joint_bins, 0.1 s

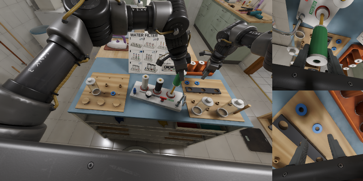R joints 101 28 -126 49 -72 27 -133, 655 -422 981, 0 0 -100, 91 -42 0, 46. L joints 108 -13 -99 71 -57 21 -87, 511 -197 1103, 0 -42 -91, 100 0 0, 40. Torso joints 778. Camera 124 6 1465, 59 5 -80, 9 -100 0

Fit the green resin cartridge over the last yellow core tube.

128 128 128 128 128 128 128 107 127 128 127 128 128 127 128 2 128
